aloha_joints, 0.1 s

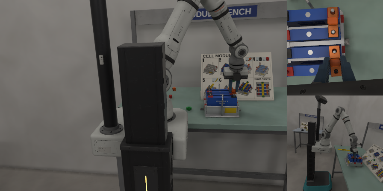R joints 51 27 117 27 30 -75, 414 -357 133, 27 1 -96, 4 -100 0, 21. Torso joints 573. Base. Camera -898 -154 532, 93 20 -31, 19 -98 -6
[0.888, 0.468, 2.037, 0.463, 0.517, -1.315, 0.19, 0.573, 0.000, 0.000, 0.000]

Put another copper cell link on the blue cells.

[0.892, 0.468, 2.041, 0.488, 0.512, -1.341, 0.00, 0.573, 0.000, 0.000, 0.000]
